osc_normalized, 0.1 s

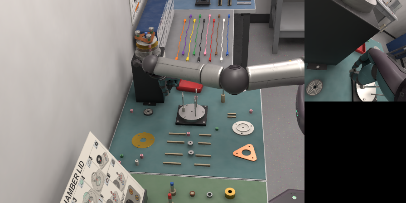R 682 -95 94, 0 0 -100, -37 -93 0, 1, tips 15 34 124, 16 56 125, 7 44 63, -10 41 57, -22 41 51. Base. Camera 308 1378 1180, 23 -77 -60, -97 -23 -8

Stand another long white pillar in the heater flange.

[-0.026, 0.023, 0.090, 0.002, 0.000, 0.041, 1.00, 0.000, 0.000, 0.000, 0.000, 0.000, 0.000, 0.000, 0.000, 0.000, 0.000, 0.000, 0.000, 0.000, 0.000, 0.000, 0.000, 0.000, 0.000]
